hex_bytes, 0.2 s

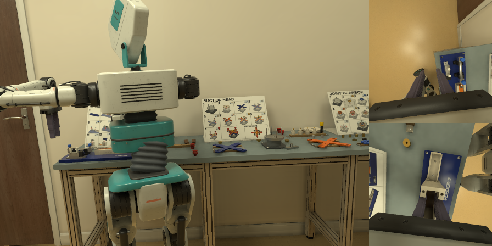R -374 363 1455, 1 100 0, -1 0 -100, 24. L -671 266 1307, 0 100 0, 2 0 100, 38. Base. Camera 434, -1 18 98, 100 5 0

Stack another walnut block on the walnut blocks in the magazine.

800800800800800800B82800800800800800800B42800800800
